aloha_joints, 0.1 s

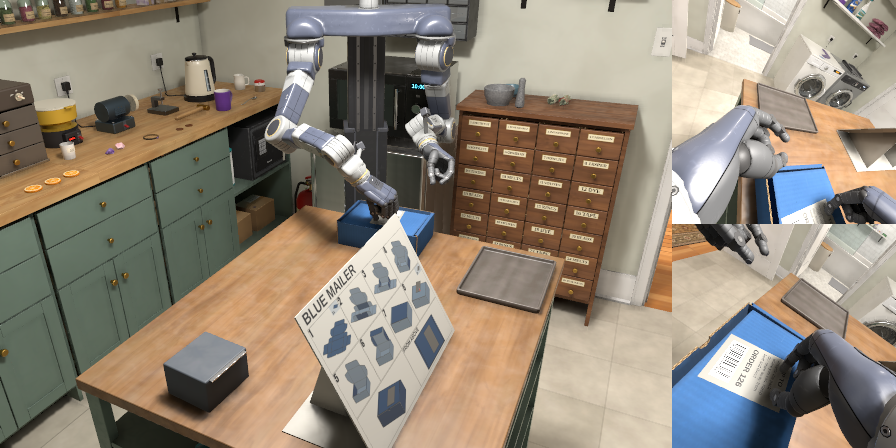R joints 11 54 -53 55 72 -71 -40, 552 13 972, -17 6 -98, 35 94 0, 14, tips 14 26 124, 15 66 125, 6 44 74, -10 40 66, -21 39 60. L joints -37 -16 13 120 140 54 -52, 474 161 1050, 80 -42 -42, -41 -90 13, 0, tips 7 -47 122, 21 -74 125, 6 -44 74, -10 -40 66, -21 -39 59. Torso joints 708. Base. Camera 2013 -126 1685, -89 0 -45, 1 100 -2
[-0.644, -0.286, 0.234, 2.102, 2.442, 0.939, -0.904, 0.00, 0.007, -0.047, 0.122, 0.021, -0.074, 0.125, 0.006, -0.044, 0.074, -0.010, -0.040, 0.066, -0.021, -0.039, 0.059, 0.200, 0.936, -0.930, 0.969, 1.254, -1.240, -0.702, 0.14, 0.014, 0.026, 0.124, 0.015, 0.066, 0.125, 0.006, 0.044, 0.074, -0.010, 0.040, 0.066, -0.021, 0.039, 0.060, 0.708, 0.000, 0.000, 0.000]

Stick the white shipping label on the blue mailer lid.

[-0.643, -0.283, 0.236, 2.099, 2.445, 0.938, -0.907, 0.00, 0.007, -0.047, 0.122, 0.021, -0.075, 0.126, 0.007, -0.044, 0.073, -0.010, -0.040, 0.065, -0.021, -0.039, 0.059, 0.188, 0.929, -0.925, 0.932, 1.258, -1.224, -0.734, 0.13, 0.014, 0.027, 0.124, 0.015, 0.066, 0.125, 0.006, 0.044, 0.074, -0.010, 0.040, 0.066, -0.021, 0.039, 0.060, 0.708, 0.000, 0.000, 0.000]
